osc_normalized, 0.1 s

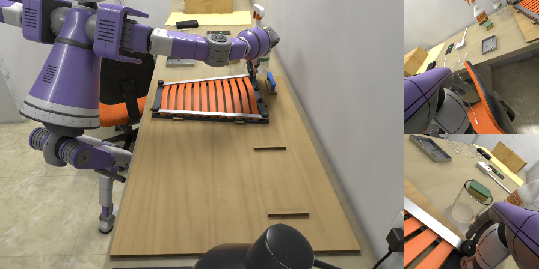R 560 -479 826, 0 0 -100, 73 69 0, 31, tips 15 24 124, 24 70 125, 6 70 125, -10 40 66. L 297 362 984, 0 1 -100, -83 56 0, 96, tips 15 12 123, 21 -106 124, 4 -106 125, -13 -107 122. Base. Camera -704 -946 1479, 68 41 -61, 49 -87 -3

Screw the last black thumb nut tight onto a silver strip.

[0.000, 0.000, -0.006, 0.000, 0.000, 0.000, 0.42, -0.002, 0.016, 0.000, 0.001, -0.018, 0.000, -0.001, -0.015, 0.002, 0.000, 0.000, 0.000, 0.000, 0.000, 0.000, 0.000, 0.000, 0.000, -1.00, 0.000, 0.000, 0.000, 0.000, 0.000, 0.000, 0.000, 0.000, 0.000, 0.000, 0.000, 0.000, 0.000, 0.000, 0.000]
